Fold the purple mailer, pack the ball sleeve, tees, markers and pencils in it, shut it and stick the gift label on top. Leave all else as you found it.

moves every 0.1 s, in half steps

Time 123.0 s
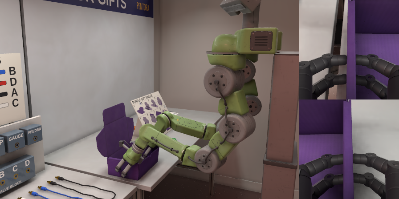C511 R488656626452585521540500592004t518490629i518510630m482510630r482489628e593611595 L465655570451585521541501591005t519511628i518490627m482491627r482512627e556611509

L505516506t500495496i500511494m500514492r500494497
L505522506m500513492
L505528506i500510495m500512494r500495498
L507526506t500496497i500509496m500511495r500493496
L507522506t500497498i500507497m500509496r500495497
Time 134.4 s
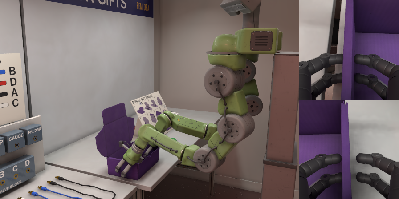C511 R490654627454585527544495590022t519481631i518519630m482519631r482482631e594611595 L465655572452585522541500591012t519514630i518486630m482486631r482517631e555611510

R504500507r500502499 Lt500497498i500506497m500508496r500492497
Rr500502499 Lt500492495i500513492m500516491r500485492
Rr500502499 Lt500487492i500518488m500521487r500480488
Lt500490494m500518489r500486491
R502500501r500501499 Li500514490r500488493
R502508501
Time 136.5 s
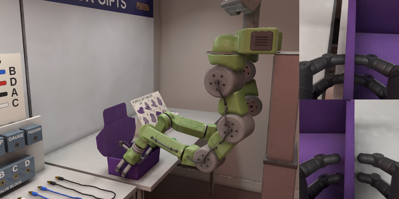C511 R490656626452585520540501592026t519479631i518521630m482521631r482479631e594611595 L465656572452585520541501591005t519511629i518490629m482490629r482511628e555611511

hold
hold
L501508502t500493496i500511493m500514491r500491496
Lt500498499i500504498m500505498r500497499
R499506496 L500512500499496504500t500501500i500499500m500500501r500501500
L497518495494494505500t500502500m500499500
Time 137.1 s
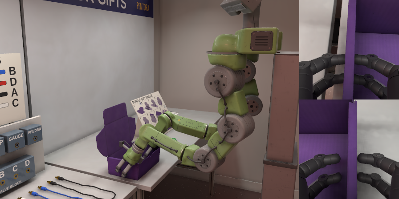C511 R490655626452585521540500592026t519479631i518521630m482521631r482479631e594611595 L465656572451585519540502592006t519511629i518489629m482489630r482511629e555611511

L496528493t500502500i500498500m500498500r500502500
L497536491t500502500i500497500m500497500r500502500
L497544491499498502500t500506500i500494500m500493500r500506500
L497552491t500508501i500493501m500493500r500509501
L497552491i500494501
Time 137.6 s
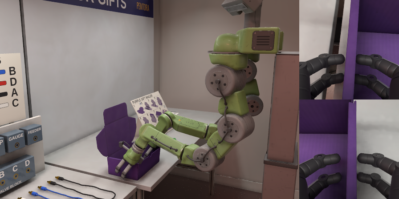C511 R490655625452585521540500591026t519479631i518521630m482521631r482479631e594611595 L465656571451586516539504592018t519518629i518484629m482483630r482517629e554611512

L497548491t499502501r500503501
R496504501 L497528495i500498501r500500502
R498500501 L498508499t500500501i500498500m500498500r500500501
R498492501 L499492504508504507500i500498501
R498486499 L502480507513506506500
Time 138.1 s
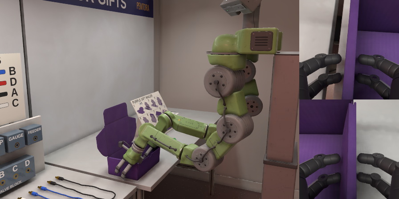C511 R490655626452585521541500591026t519479631i518521630m482521631r482478631e594611595 L465656571453586517539503592025t519521631i518480630m482480630r482520631e554611512

R501486498 L503480505509504505500
Rr500501499
hold
Rr500502499
hold
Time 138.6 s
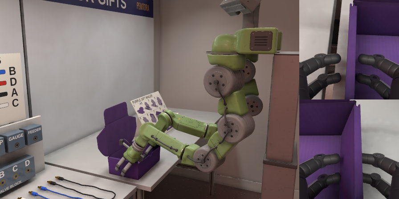C511 R490653626452585522541500591027t519479631i518522631m482521631r482478631e594611595 L466654572451585521541501591026t519521631i518479631m482479630r482521630e555611510

Ri500499500r500502499
R502500501
R504498501r500502499
hold
hold
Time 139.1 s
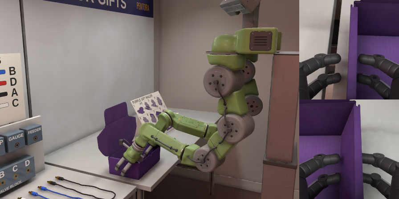C511 R490653626452585522541500591027t519479631i518522631m482521631r482478631e595611595 L465654572451585521541501591026t519521631i518479631m482479630r482521630e555611510

Rr500502499
Ri500498500
R502500507502502499500t500494500i500505500m500506500r500496499 L501506502t500494499i500505499m500504500r500495500
R503502520509508497500t500491501i500509500m500509500r500491500 L502516507500504500500
R502502521510510495500i500511499m500508500r500490500 L502518507t500495500i500505500m500504501r500495500
Ri500506500r500492500 L501514502t500502500i500505500m500504500r500502500
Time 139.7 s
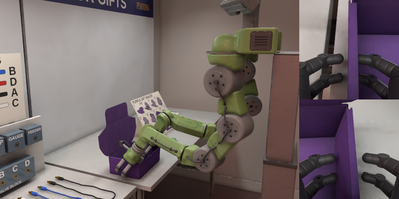C511 R490653629454585528545495589041t519471631i518529631m482528631r482471630e593611595 L465656574452585522542501591016t519516630i518483630m482483630r482517631e555611511

R501506502t500498500i500502500 L501510498i500505500m500505500r500503500
R500514500t500499499i500499500 Li500505500m500505500
R500518500t500500499 Li500505500m500505500
R500516500 Li500505500m500505500
R502512499r500501500 Li500505500m500505500
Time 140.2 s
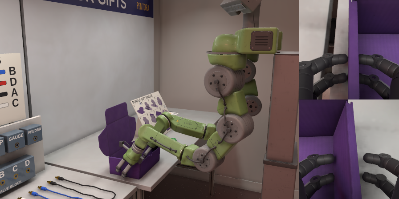C511 R490656629455585529545494589044t519470631i518530631m482530631r482467630e593611595 L465656574452585522543500590012t519519630i518491631m482490630r482519631e554611511

Rr500502500 Li500505500m500505500
Rt500504500i500497500m500497500r500501500 Li500501500m500505500
Rt500509500i500492500m500491500 Lt500496499i500504497m500504498r500495498
Rt500512500i500488500m500488500 Lt500490495i500512491m500511492r500486493
Rt500502500i500488500m500488500 Lt500485492i500520485m500518485r500479488
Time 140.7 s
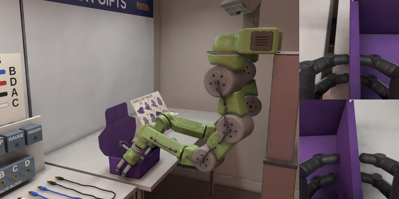C511 R490656629456585528545494589027t519479631i518522631m482521631r482468630e592611595 L465656573452585522542501591005t519515629i518494630m482494630r482515629e554611511

Rt500497499i500499499m500499499r500503500 L502506501t500486492i500520484m500519484r500480488
Rt500500497i500495496m500495496r500511497 L502506501t499488493i500520485m500519485
Rt500508495i500489492m500488492r500520493 Lr500482489
Rt500513494i500482489m500482489r500523490
Ri500486492m500486492r500517492
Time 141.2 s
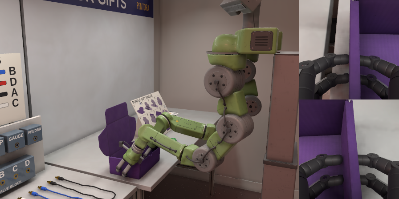C511 R490656630456585529546493589010t519485625i518512625m482512626r482486624e592611595 L465656573452585521542501591005t518514629i518494630m482494630r482515629e554611511

Rt500511497i500484493m500484492r500515495
Rt500508499m500484492r500509498
hold
Rt500505499
Rt500503499i500489494m500488493r500505499
Rt500501500i500492496m500491495r500502501
Rt500499501i500495498m500494497r500498502
R501512498t500498502i500496498m500495498
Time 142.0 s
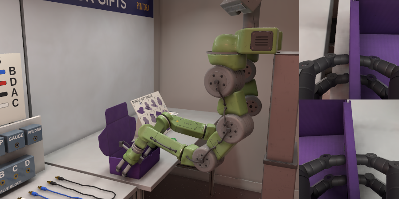C511 R490656630456585530546493588006t519489626i518510627m482511628r482489625e592611595 L465656573452585521542501591005t517514629i518494630m482494630r482515629e554611511

R501514498i500497498m500496498r500498501
R501524498i500497499
R501534498t500499500i500498499m500497499
R501542498t500499500i500498500r500498501
R502550499
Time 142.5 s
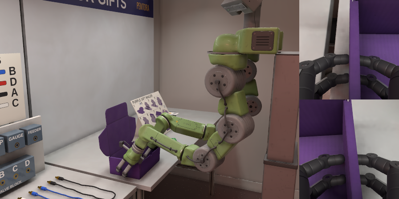C511 R490657629457585530547492588009t519486628i518512627m482512627r482487626e591611595 L466656573452585521542501591005t517514629i518494630m482494630r482515629e554611511

R502556501r500498501
R504560501
R504560501
Rm500495499
hold
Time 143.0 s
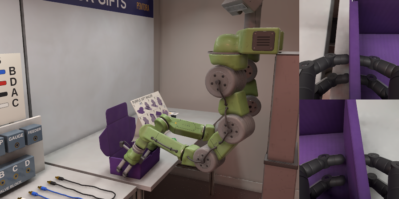C511 R489659629458585531548492588012t519486628i518514628m482515628r482486624e590611595 L466656573452585521541501591005t517514629i518494630m482494630r482515629e554611511

Rr500498504
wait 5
R506530502 Lt501488492i499521484m499519485r499482489
R506512502t500499501i500497500m500496499
R504498501t500496502i500502501m500500501r500496505
R502482501t500495502i500505502m500504501r500495505 Li499521484m499519485r499482488
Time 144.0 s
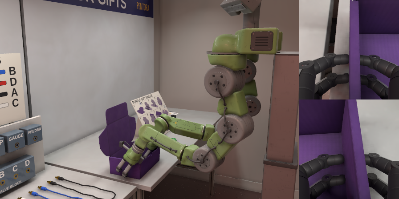C511 R490659629459586531548491588014t519485629i518515629m482515629r482486626e591611595 L466656573452585521542501591004t518514629i518494630m482494630r482515629e554611511

R502470501495492509500t500494502i500506502m500506501r500493505 Li499520484m499519485r499482488
R504464501493492508500i500506501m500505500r500494503 Li499520484m499519485r499482488
R504480499i500503501 Li499520484m499519485r499482488
R500492500497496503500i500501500m500501500 Li499520484m499519485r499482488
R500498500 Li499520484m499519485r499482488
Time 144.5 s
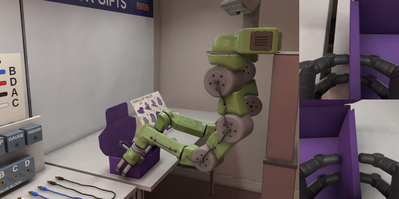C511 R490653629454585526544496590027t519479630i518521631m482522630r482477631e593611595 L465656574453585522542501591004t518514629i518494630m482494630r482515629e554611511

Li499520484m499519485r499482488
Li499520484m499519485r499482488
Rr500502499 Li499520484m499519485r499482488
R502502499t500503500i500497500m500498500r500501499 Li499520484m499519485r499482488
R507506498t500505500i500495500m500495500 Li499520484m499519486r499482489
R510508495i500495500 Li499520484m499519486r499482489
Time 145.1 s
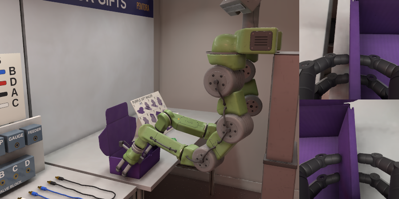C511 R491654629453585526544497590020t519482631i518518631m482519630r482477631e594611595 L465656574453585522542501591004t518514629i518494630m482494630r482515629e554611511

R507506496t500503500i500495500m500495500 Li499520484m499519486r499482489
Rt500497500i500495500m500495500 Li499520484m499519485r499482488
R502500499i500495500m500495500 Li499520484m499519485r499482488
Rt500499500i500499500m500500501 Li499520484m499519486r499482489
R501500498t500505498i500494496m500495497r500507497 Li499520484m499519486r499482489
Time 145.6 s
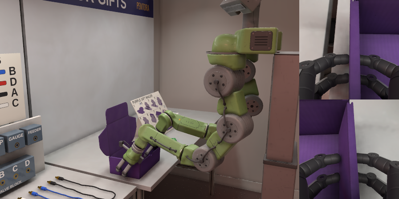C511 R491654629453585526544497590018t519480631i518514631m482515631r482477631e595611595 L465656574453585522542501591004t518514629i518494630m482494630r482515629e554611511

Rt500509496i500488493m500489493r500514494 Li499520484m499519486r499482489
Rt500511494i500484490m500485490r500518491 Li499520484m499519486r499482489
Rm500487492r500512494 Li499520484m499519485r499482489
Rt500507497i500487493m500487494r500507498 Li499521484m499519485r499482489
Rt500506498r500506499 Li499521484m499519485r499482489
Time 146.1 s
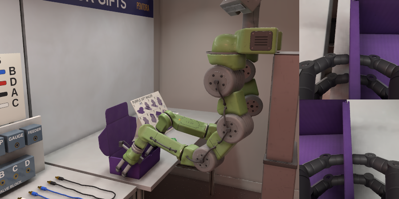C511 R492654629454585526544497590005t519488628i518509628m482509628r482488627e595611595 L465656574453585522543501590004t518514629i518494630m482494630r482515629e554611511

Li499521484m499519485r499482489
Ri500487492 Li499521484m499519485r499482489
R497500495i500487492m500488493 Li499521484m499519485r499482489
R499508496i500488493r500505498 Li499521484m499519485r499482489
R499516496t500505497m500489494 Li499521484m499519485r499482489
R501526496r500504498 Li499521484m499519485r499482489
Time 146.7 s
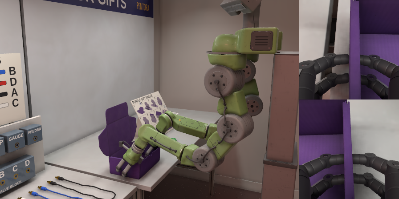C511 R491655629453584526543497590005t519488628i518509629m482509628r482488627e595611595 L465656573452585522542501591004t518514629i518494630m482494630r482515629e554611511

R501536496i500489494m500490495r500504499 Li499521484m499519485r498482489
R501546496r500506497 Li499521484m499519485r498482489
R501554496 Li499521484m499519486r498482489
R503554497 Li499521483m499519485r498482488
Li499521483m498519485r498482488
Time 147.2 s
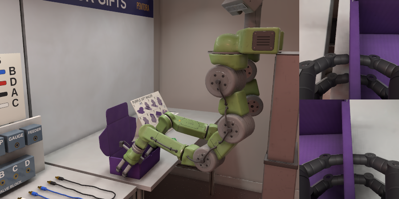C511 R491656629453584526543497590005t519488627i518509628m482510628r482488626e594611595 L466656573452585521542501591004t518514629i518494630m482494630r482515629e554611511

R503550497 Li499521483m498519485r498482488
Li499521483m498519485r498482489
Li499521483m498519485r498482489
Li499521483m498519485r498482489
Rt500503499i500494497m500494497r500503499 Li498521483m498519485r498482489
Rt500501500i500498500m500499500r500501500 Li498521483m498519485r498482489
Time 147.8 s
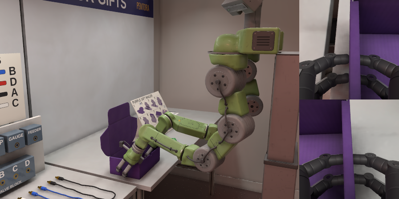C511 R491656629453585526543497590006t519488627i518510628m482510628r482488626e594611595 L466656573452585521542501591004t518514629i518494630m482494630r482515629e554611511

Rt500499500i500501500m500501500r500499500 Li498521483m498519485r498482489
Rt500498500i500501500m500501500r500498500 Li498521483m498519485r498482489
Rt500497500i500501500m500501500r500497500 Li498521483m498519485r498482488
Rt500497500i500502500m500501500r500497500 Li498521483m498519485r498482488
Rm500501500r500499500 Li498521483m498519485r498482489
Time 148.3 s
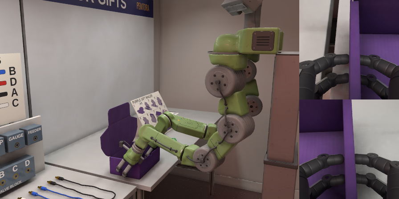C511 R491657628455586523543498590012t519485628i518513628m482513628r482486626e593611596 L466656573452585521542501591004t518514629i518494630m482494630r482515629e554611511

R501542502505502506500r500501500 Li498521483m498519485r498482489
Li498521483m498519486r498482489
R501546502m500500499 Li498521483m498519486r498482489
Li498521483m498519486r498482489
Li498521483m498519486r498482489
Li498521483m498519486r498482489
Li498521483m498519486r498482489
Ri500499499 Li498521483m498519486r498482489
Li498521483m498519486r498482489
Rm500499500 Li498521483m498519486r498482489
R501550504t500497500i500504500m500503500r500497501 Li498521483m498519486r498482489
R503556505t500496502i500506502m500506502r500495503 Li498521483m498519486r498482489
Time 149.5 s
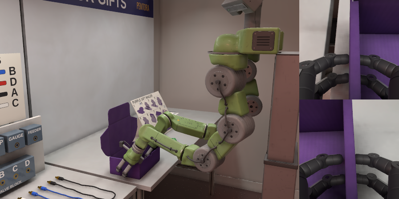C511 R491657628455587523543498590016t519483628i518515628m482515628r482486627e593611596 L466656573452585521542501591004t518514629i518494630m482494630r482515629e554611511

R503560505i500507502m500507502r500494503 Li498521483m498519486r498482489
Rt500498502m500504502r500495503 Li498521483m498518486r498482489
R503554505i500502501 Li498521483m498518486r498482489
R503536505t500499501 Li498521483m498518486r498482489
R501518504 Li498521483m498518486r498482489
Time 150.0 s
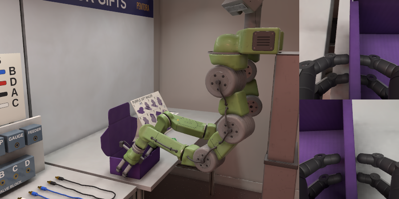C511 R492657628456587522543498590024t519480630i518520630m482520630r482480630e592611596 L466656573452585521542501591004t518514629i518494630m482494630r482515629e554611511

R499500504505502510500 Li498521483m498518486r498482489
R499488502 Li498521483m498519486r498482489
R500480500 Li498521483m498519486r498482489
R500480500 Li498521483m498519486r498482489
R501490498503500503500 Li498521483m498519486r498482489
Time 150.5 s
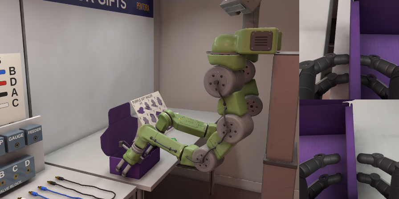C511 R491654629453585524543498590025t519479630i518520630m482520630r482480630e594611595 L465656574452585522542501591004t518514629i518494630m482494630r482515629e554611511

R500496500 Li498521483m498518486r498482489
Li498521483m498518486r498482489
Li498521483m498518486r498482489
L502504501t500492496i499514491m499512492r499488494
L501498502499498504500t500499499i500503499m500502499r500498499
L501492504t500501500i500499500m500499500r500501500
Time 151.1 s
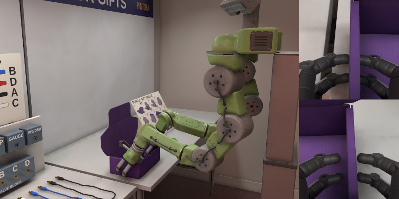C511 R491653629453585525543498590025t519479630i518520630m482520630r482480630e595611595 L465656574452585521542502591005t518515630i518494630m482494630r482516630e554611511

L502490507499498504500t500502500i500498500
L502494507t500502500i500498500m500498500r500502500
L503508503t500502499i500498499m500498499r500502499
L504522501t500506500i500490500m500489500r500508500
L502530501i500488500m500487500
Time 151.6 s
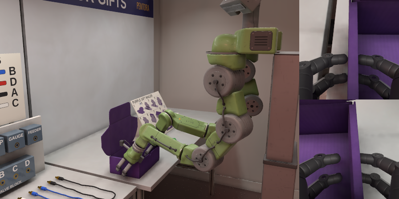C511 R491653629453585525543498590025t519479630i518520630m482520630r482480630e595611595 L465656575451585520541502591017t518520629i518487630m482488630r482521630e554611512

L503540497t500502501r500505501
L502552494r500500501
L502560494m500498500r500497501
L502560494
L500552494
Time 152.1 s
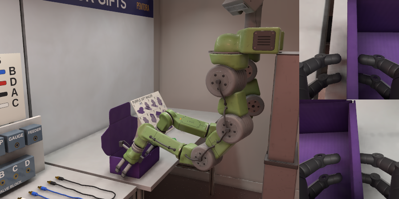C511 R492653628453584525543498590025t519479630i518520630m482520630r482480630e595611595 L466657576455587521542501591025t519521630i518480631m482479630r482522631e552610513

L493504502499500502500
Lr500499500
hold
hold
hold
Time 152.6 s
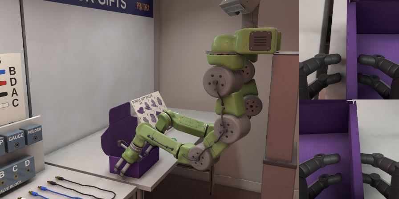C511 R491653629453585524543498590025t519479630i518520630m482520630r482480630e595611595 L465657576455587520543501590025t519521630i518480631m482479630r482521631e551610514

R507494496498500501500i500501500m500501500r500499500 L510492488505500510500
R509488497 L516478482507500512500r500501500
R514464494498498501500 L522456482
R522440490 L525436486503500505500
R527418487 L527418485
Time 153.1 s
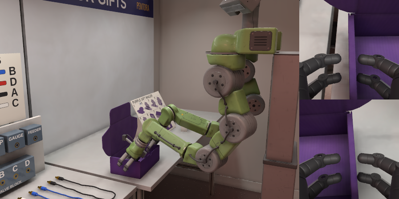C511 R495644627452585523542500591026t519479630i518521630m482521630r482479630e597610595 L469646573450583523543500590025t519521630i518480631m482479630r482521631e557610509

R529408486 L529406486
R524404488 L527402487
R517410491 L522410490
R510444495 L512444495
hold
